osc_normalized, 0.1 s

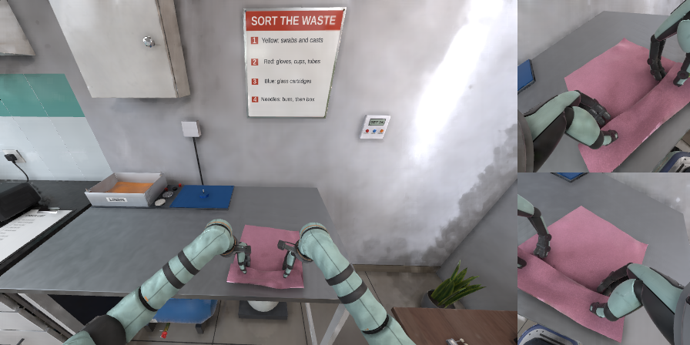R 446 -78 27, -35 36 -86, 90 -14 -42, 19, tips 13 24 104, 18 55 105, 3 55 105. L 459 56 26, -34 -25 -91, -94 14 31, 20, tips 13 -23 104, 18 -56 105, 3 -56 105. Base. Head 1 27. Camera 109 2 598, 87 2 -50, 2 -100 0

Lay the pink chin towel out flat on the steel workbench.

[-0.013, 0.003, 0.006, 0.005, 0.046, 0.000, 0.35, 0.000, -0.013, 0.000, 0.000, 0.017, 0.000, 0.000, 0.013, 0.000, -0.013, 0.003, 0.003, 0.011, 0.034, 0.001, 0.34, 0.000, 0.013, 0.000, 0.000, -0.016, 0.000, 0.000, -0.015, 0.000, 0.000, 0.000, 0.000, 0.000, 0.000]
